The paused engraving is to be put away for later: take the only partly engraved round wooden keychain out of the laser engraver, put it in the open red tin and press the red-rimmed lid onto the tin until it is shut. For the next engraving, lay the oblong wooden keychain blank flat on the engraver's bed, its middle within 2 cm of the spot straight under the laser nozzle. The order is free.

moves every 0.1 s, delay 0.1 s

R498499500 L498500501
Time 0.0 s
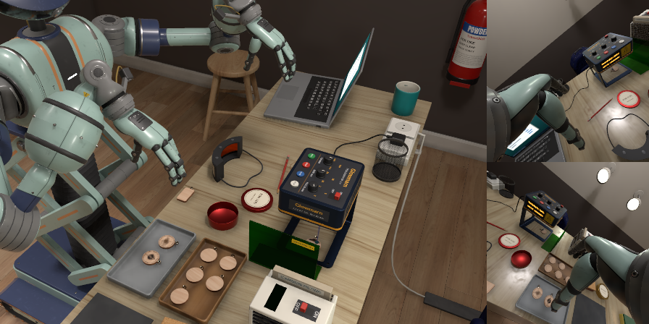C540 R454656432501600500589499455096t515488623i521606624m504606625r487607622e385655393 L514646516497600500411498545096t515512623i521394624m504394625r487393622e479652589

R499499501 Lm500502500
R499499501 Li498500500m500519499r500511501
Li496500500m500544485r500542494
Li495500500m501555462r502564467
Lm502542456r503552448
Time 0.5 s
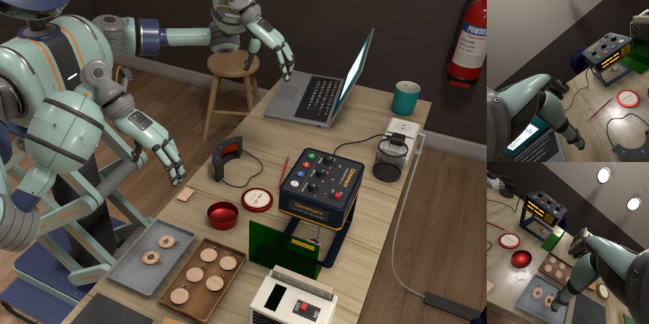C540 R454656432500600500589499455096t515488623i521606624m504606625r487607622e386655394 L514646516497600500411497545092t515512623i519394624m504415623r487409622e479652589

Li498500500m502519468r503524455
Lm501504487r501503475
Lm501501494r500500492
Li499500500m500500495r500500496
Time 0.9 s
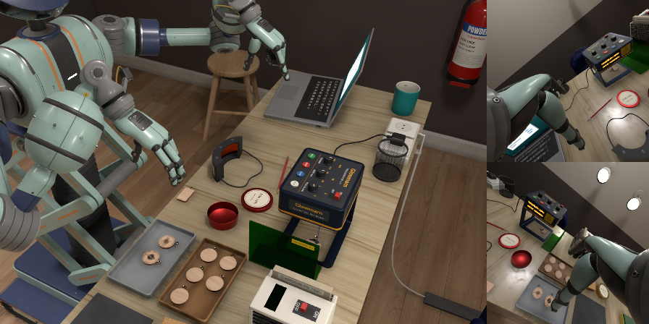C540 R454656432500600500589499455096t515488623i521606624m504606625r487607622e385655393 L514646516497600500411497545072t515512623i516395624m506456579r490460570e479652589

L498501496501502498500t500497501i500504501e501499496
L497506490502505496500t500493501i500507501m500500498e501496497
L496513481503509493500t500490501i500510501e501500495
L496519473505512490500t500489500i500510500
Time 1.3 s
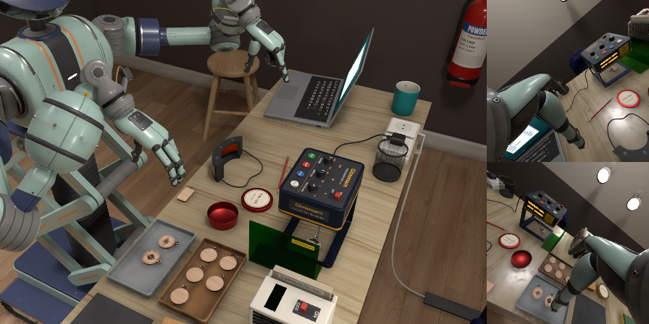C540 R454656432501600500589499455096t515488623i521606624m504606625r487607622e386655393 L514647514500600502412499547067t515509624i515399625m506456574r490460566e479651590

L495521468506514489500t500489500i500510500
L494522467506515488500t500489500i500510500
L493521467506515488500t500489500
L492520468506515488500t500494500i500506500
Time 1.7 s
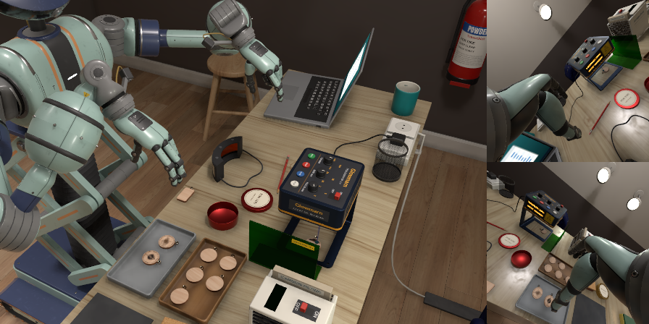C540 R454656432500600500589499455096t515488623i521606624m504606625r487607622e386655394 L513656502516598509423507564046t515495624i515412625m506456574r490460566e479653585

L492521468506515488500t500495500i500506500
L492522469506515488500t500499500i500502500
L493522470506515488500t500489499i500511499m500500499r500500499e499517482
L494522471506515488500t499500500i500501500m500500501r499500500e498517482
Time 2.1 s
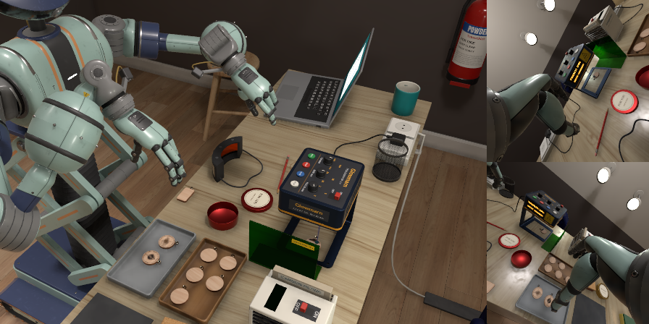C540 R454656432501600500589499455096t515488623i521606624m504606625r487607622e386655394 L511665488535593513440512579036t515488624i515419625m506456574r490460566e480658579

L494523471506515488500t500498500i500503500m500500501
L493522470506515488500t500503501i500496501m500500501r500500501
L492523470506515488500t500501500
L493522469506515488500
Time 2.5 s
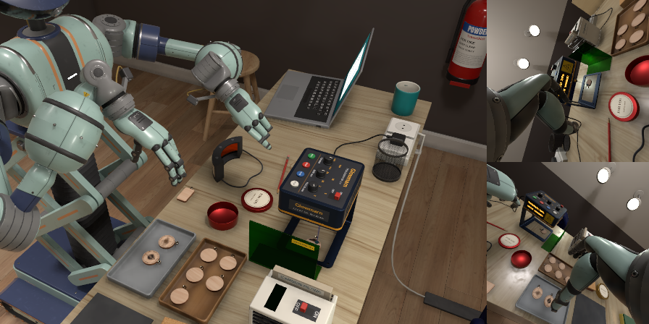C540 R454656432501600500589499455096t515488623i521606624m504606625r487607622e385655393 L509674475553584511461512591031t515485624i515422625m506456575r490460566e479663572

L493522468506515488500
L493521468506515489500
L495522469506515488500
L498522471505515488500
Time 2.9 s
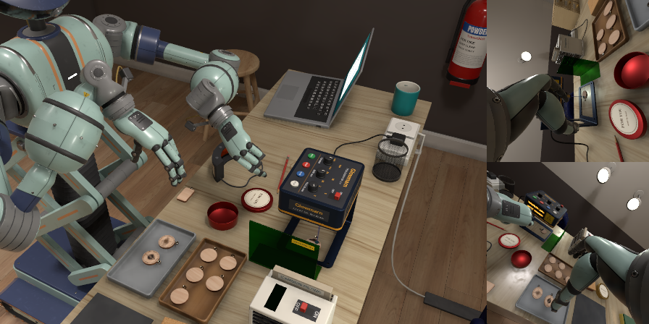C540 R454656432500600500589499455096t515488623i521606624m504606625r487607622e385655393 L507683461568573506484508598033t515486624i515421626m506456575r490460566e478667565

L502528470505515489500
L507533469505513490500
L512535474504509493500
L517531482502505496500e494508482
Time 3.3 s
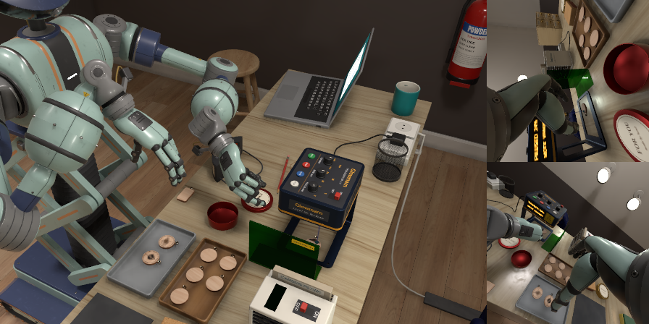C540 R454656432501600500589499455096t515488623i521606624m504606625r487607622e385655393 L509695447579561496505500600033t515486624i515421626m506456575r490460566e476671558

L517522489
L512513494
L505506497
hold
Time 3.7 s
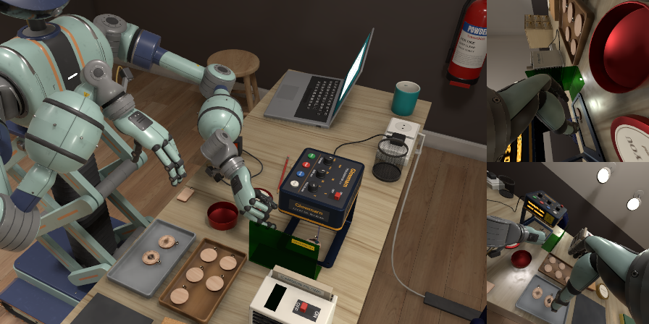C540 R454656432501600500589499455096t515488623i521606624m504606625r487607622e385655393 L515705441581558494509498600033t515486624i515421626m506456575r490460566e474673554

hold
hold
hold
hold
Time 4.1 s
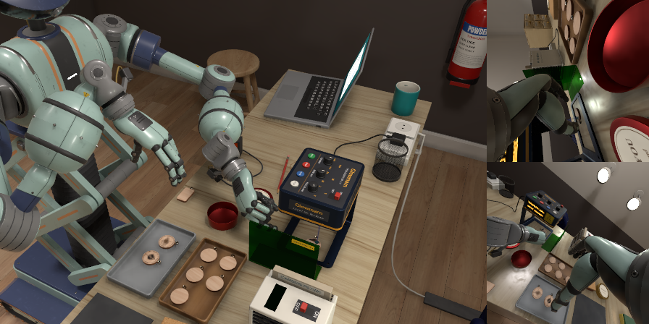C540 R454656432501600500589499455096t515488623i521606624m504606625r487607622e385655393 L516705441581558494509498600033t515486624i515421626m506456575r490460566e474673553

L498498502
hold
hold
hold
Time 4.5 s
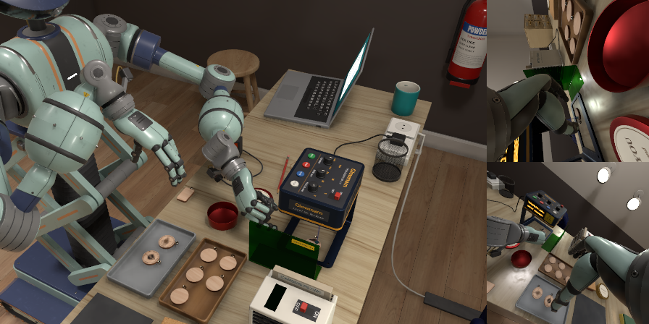C540 R454656432500600500589499455096t515488623i521606624m504606625r487607622e385655393 L516705441581558494509498600033t515486624i515421626m506456575r490460566e474673554

L505502498
L512506494
L520510489
L526513486
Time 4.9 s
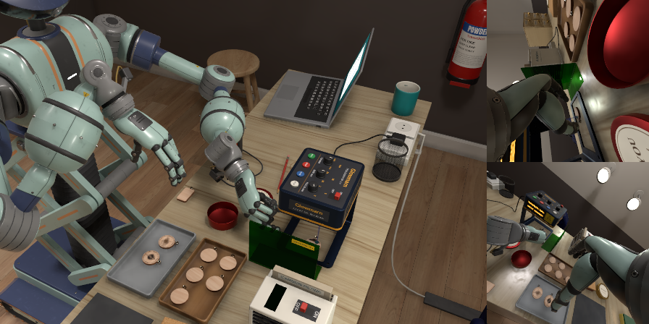C540 R454656432501600500589499455096t515488623i521606624m504606625r487607622e385655393 L518706440581558494509498600033t515486624i515421626m506456575r490460566e474673552

L530514486
L530513486
L524509489
L517506492
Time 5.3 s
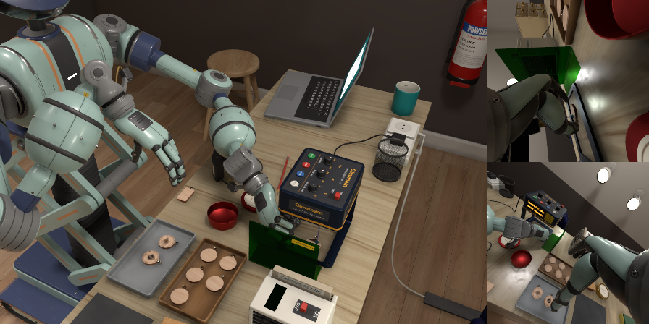C540 R454656432501600500589499455096t515488623i521606624m504606625r487607622e385655393 L531712434581559494509498600033t515486624i515421626m506456575r490460566e471673543

L511504494
L507504496
L502504499
L497504501500500501500
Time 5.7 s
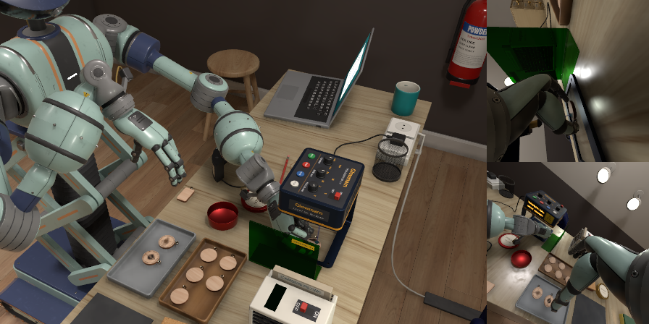C540 R454656432501600500589499455096t515488623i521606624m504606625r487607622e385655393 L538715430581558494509498600033t515486624i515421626m506456575r490460566e469671536

hold
hold
hold
L496500502t501496500i501504499
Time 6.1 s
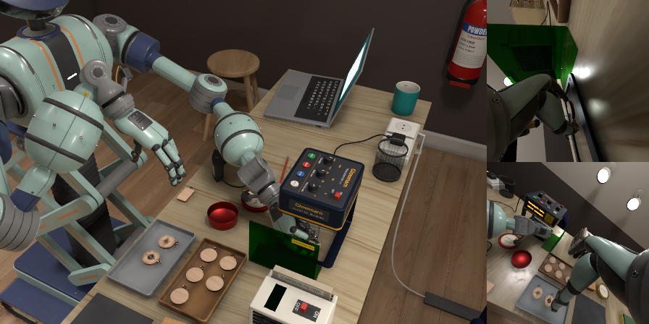C540 R454656432501600500589499455096t515488623i521606624m504606625r487607622e385655393 L538716430581559494509499600033t514486624i515420626m506456575r490460566e469671535

L496499503t501495500i501505500
Lt501495500i500505500
Lt501496500i500504500
Lt500496500i500505500
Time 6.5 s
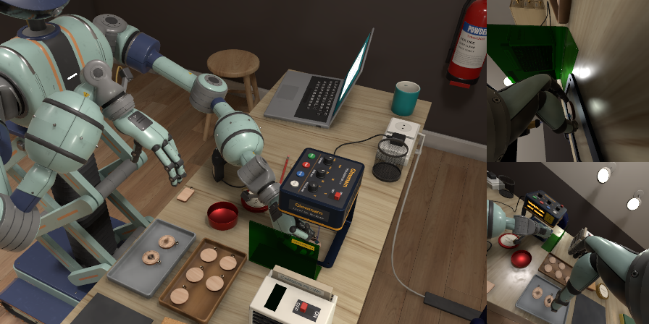C540 R454656432500600500589499455096t515488623i521606624m504606625r487607622e385655393 L538716430581559494509499600027t515482624i515424625m506456575r490460566e469671535

Li500505500
Lt500496500i500505500
Lt500499500i500502500m500500499
L496501502t501496499i501504499m500500497r500499498
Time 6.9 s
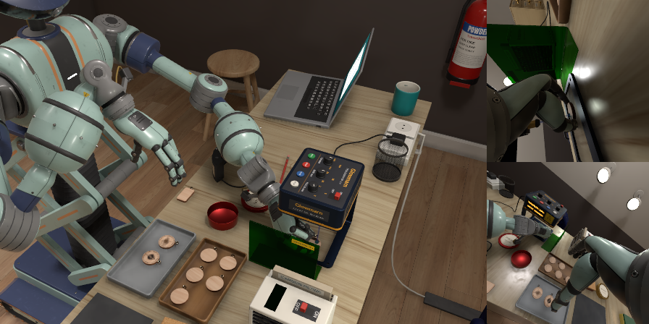C540 R454656432501600500589499455096t515488623i521606624m504606625r487607622e385655393 L538716430581559494509498600023t515480624i515428626m506456575r490460566e469671535

L496502502r500500497
Lt501494499i501506499m500500497
L496502502m500500497r500500497
Lt501495500m500500497
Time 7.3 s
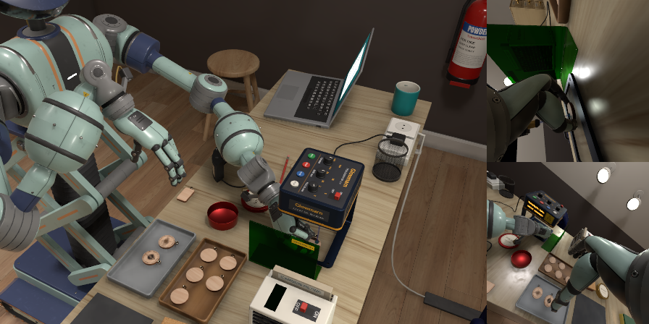C540 R454656432501600500589499455096t515488623i521606624m504606625r487607622e385655393 L538716430581559494509499600023t515480624i515428625m506456572r490460564e469671535

Lr500499498
hold
L496500503
L495497504
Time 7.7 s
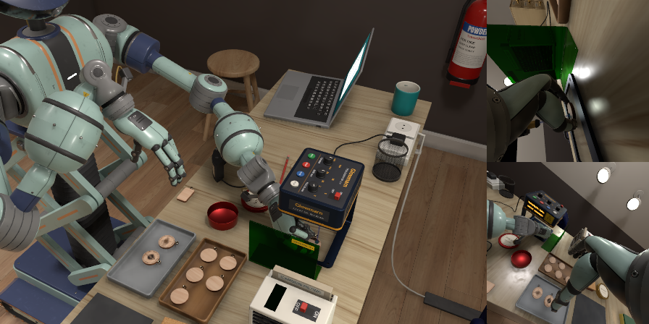C540 R454656432501600500589499455096t515488623i521606624m504606625r487607622e385655393 L538716430581559494509499600022t514480624i515428625m507456569r490459561e469671535

L494493505
L491489505
L484489508
L476490512500500499500e505502514
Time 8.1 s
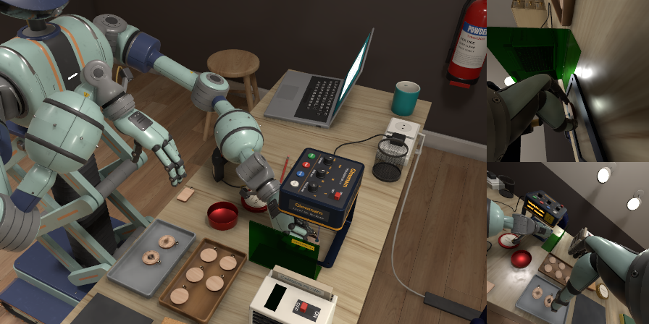C540 R454656432500600500589499455096t515488623i521606624m504606625r487607622e385655393 L537713431581559494509498600022t515480625i515429625m507456569r490459561e470671538

L467488517
L460483519500500501500
L458482519500498504500
L458484517499495507500
